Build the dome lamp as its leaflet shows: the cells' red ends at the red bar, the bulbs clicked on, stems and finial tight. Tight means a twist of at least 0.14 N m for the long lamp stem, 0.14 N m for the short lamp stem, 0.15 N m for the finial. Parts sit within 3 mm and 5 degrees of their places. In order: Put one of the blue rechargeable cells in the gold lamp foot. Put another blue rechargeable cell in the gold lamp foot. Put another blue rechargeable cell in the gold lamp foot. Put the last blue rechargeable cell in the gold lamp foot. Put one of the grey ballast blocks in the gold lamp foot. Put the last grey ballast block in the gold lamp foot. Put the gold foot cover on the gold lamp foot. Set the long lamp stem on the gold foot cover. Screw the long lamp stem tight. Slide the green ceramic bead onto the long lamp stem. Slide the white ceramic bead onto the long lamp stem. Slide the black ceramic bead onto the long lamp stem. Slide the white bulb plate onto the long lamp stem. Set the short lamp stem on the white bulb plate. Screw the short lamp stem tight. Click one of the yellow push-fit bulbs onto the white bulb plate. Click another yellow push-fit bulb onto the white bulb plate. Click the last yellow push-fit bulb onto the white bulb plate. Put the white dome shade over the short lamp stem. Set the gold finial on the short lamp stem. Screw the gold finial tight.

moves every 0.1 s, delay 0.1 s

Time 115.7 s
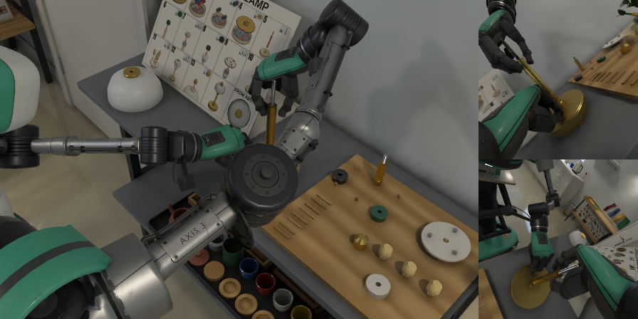C545 R521652436500600500405500532019t515530624i524563625m506564625r490541566l479539560e510625362 L509688431547586519421551467000t511448619i517443627m507456569r490458561l479460556e387680438

R502502502500502500500
R503503502500507500500t500505500i500496500m500495500
R503503503500514500500t500501500i500499500m500499500
R503503502500528500500t501506498i499497499m500497498l500500499e522510468
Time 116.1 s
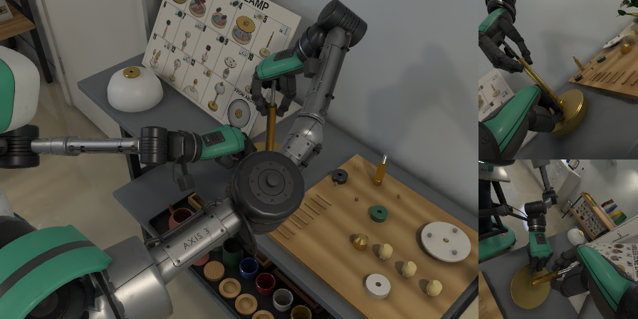C545 R520652436501600500408501539013t515533625i524561626m506559626r490540566l479539560e512626360 L509688431547586519421551467000t511448619i517443627m507456569r490458561l479460556e387680438

R503503502500541501500t502512496i499495498m500495497r500500497l500500497
R502503501500549501500t502516494i499492497m500493496
R502503501501554501500m500494497r500500497
R501503502501556500500r500500497l501501498e512495462
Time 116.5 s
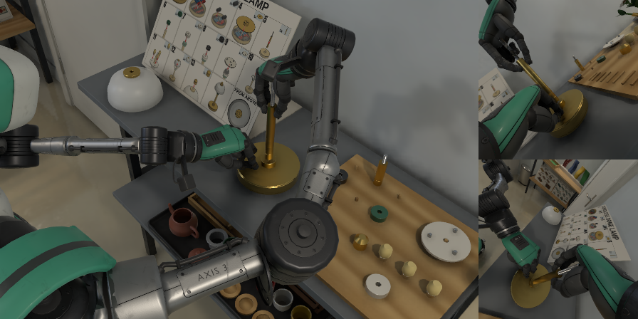C545 R521652436501600499449501586009t514535624i524560625m506558624r490540563l479539557e521631343 L509688431547586519421551467000t511448619i517443627m507456569r490458561l479460556e387680438

R501502502501556500500t504514496l501501498
R501502503501555500500r500500497l501501498
R501502503501555500500r500500497l500500498
R501502504500555500500e495486516
